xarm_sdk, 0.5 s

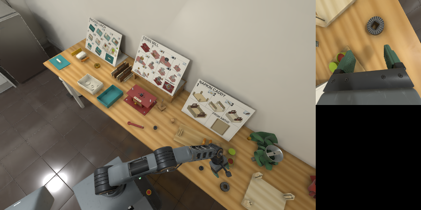R -272 -575 80, -60 -9 -80, 5 99 -15, 75. Base. Camera -142 -107 1121, 39 -35 -85, -60 -80 5
arm.set_servo_cartesian([-272.1, -575.1, 79.7, -169.2, -35.9, 170.8])
arm.set_gripper_position(675)
base.move(0.0, 0.0, 0.0)

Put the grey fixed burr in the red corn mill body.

arm.set_servo_cartesian([-358.1, -556.6, 62.2, -179.6, -43.0, 188.5])
